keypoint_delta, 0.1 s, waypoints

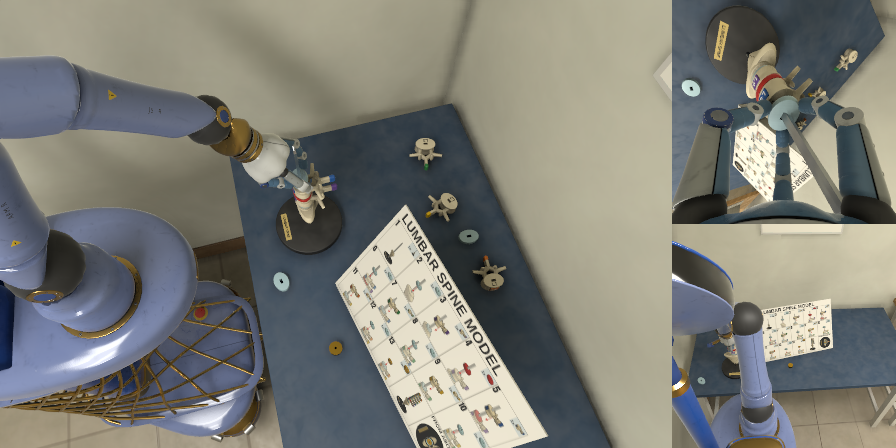R -99 775 459, 46 88 11, 86 -47 19, 35, tips 0 -24 146, 24 13 147, -23 11 146. Base. Camera 1001, -3 91 42, 100 3 0

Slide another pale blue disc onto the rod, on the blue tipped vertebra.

R501501500495502499503498500t500499500i501501500m499501500
